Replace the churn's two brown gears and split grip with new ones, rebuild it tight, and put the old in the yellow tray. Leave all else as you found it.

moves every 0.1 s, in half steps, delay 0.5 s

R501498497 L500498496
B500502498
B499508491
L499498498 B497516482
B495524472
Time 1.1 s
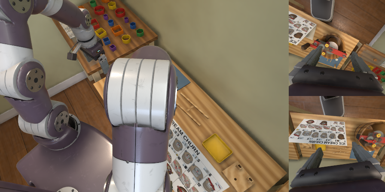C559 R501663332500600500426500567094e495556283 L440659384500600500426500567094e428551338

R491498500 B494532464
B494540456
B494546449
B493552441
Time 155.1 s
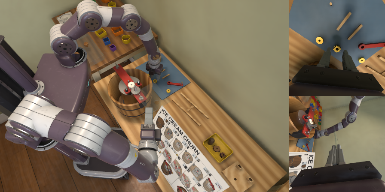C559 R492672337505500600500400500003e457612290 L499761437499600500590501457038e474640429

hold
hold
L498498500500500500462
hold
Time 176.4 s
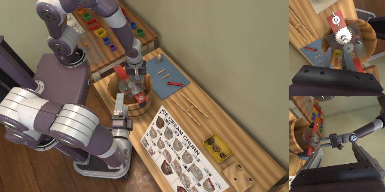C559 R466673349504500600500400500094e451606294 L477707396500600500401500486035e448586401

hold
L498498502
hold
hold
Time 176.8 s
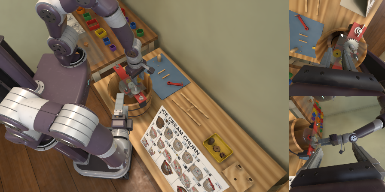C559 R466673348504500600500400500094e451606294 L477707396500600500439499421035e448586401

L498498500500500500465
hold
hold
hold
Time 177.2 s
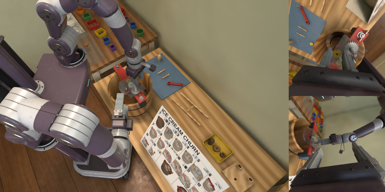C559 R465673348504500600500400500094e451606294 L478707396500600500442500419035e448586401

L498498502500524500500
L498498500500570500500
L500498500500600500500
L500498500500610500500
L500498502500612500500
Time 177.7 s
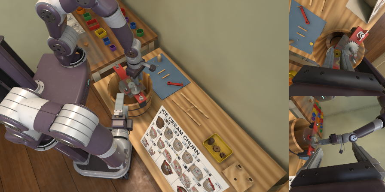C559 R465673348504500600500400500094e451606294 L477707396500600500442500419023e448586401

L500498502500610500500
L500498502500610500500
R498498502 L500498500500612500500
L500498500500612500500
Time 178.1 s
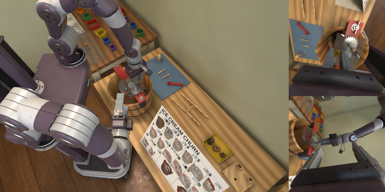C559 R465673349504500600500400500094e451606294 L477707395500600500408500461023e448586401

L502498502500612500500
L502498502500610498500
L502498500500610498500
L502498500500610500500
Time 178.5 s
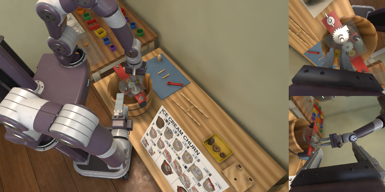C559 R465673348504500600500400500094e451606294 L477707395500600500409500542023e448586401

L502498500500612500500
L502498500500612498500
L502498500500610498500
L502500500500610498500
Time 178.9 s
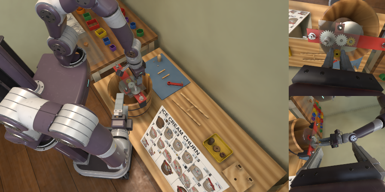C559 R465673348504500600500400500094e451606294 L477707395500600500470500595023e448586401

L502500500500612500500
L500500500500612500500
L500500498498612500500
L500500498498612500500
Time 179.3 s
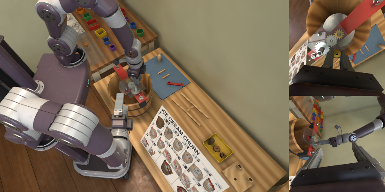C559 R465673349504500600500400500094e451606294 L477707396500600500550500586023e448586401

L500500498498612500500
L500500498500612500500
L498500500500612500500
L498500500498612500500
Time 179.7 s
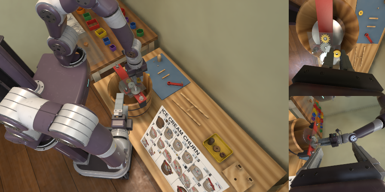C559 R465673349504500600500400500094e451606294 L477707396500600501598500521023e448586401

L498500500498612500500
L498500500500586500500
L498500500500542500500
hold
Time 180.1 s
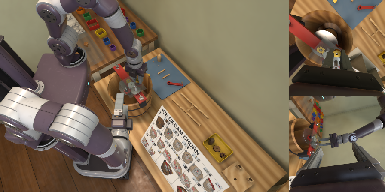C559 R465673349504500600500400500094e451606294 L477707396500600500581501441023e448586400

hold
L498500500500500500514
L498500500500500500512
hold
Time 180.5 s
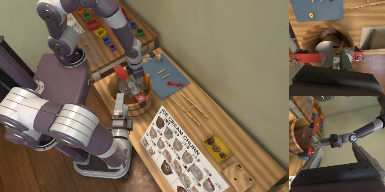C559 R465673349504500600500400500094e451606294 L477707396500600500525500403023e448586400

hold
hold
hold
L498498502500492500500
L498498502500454500500
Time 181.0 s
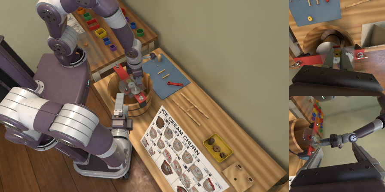C559 R465673349504500600500400500094e451606294 L477707396500600500523500403025e448586400

L498498502500412498500
L498498500500392498500
L498498500500390500500
L498498500500388500500
